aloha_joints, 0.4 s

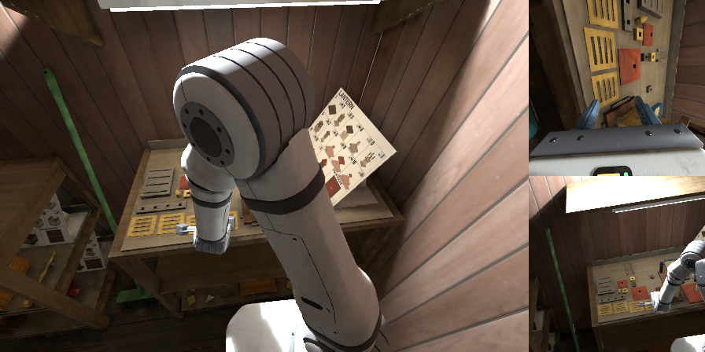R joints -48 23 144 -121 35 73, 421 236 100, 69 2 -73, 73 3 69, 64. Torso joints 530. Head -6 46. Camera 3 142 722, 69 -7 -72, -10 -100 0
[-0.839, 0.397, 2.513, -2.110, 0.614, 1.270, 0.58, 0.530, -0.097, 0.809]

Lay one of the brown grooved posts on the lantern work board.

[-0.756, 0.220, 2.403, -1.385, 0.370, 0.432, 0.51, 0.530, -0.097, 0.808]
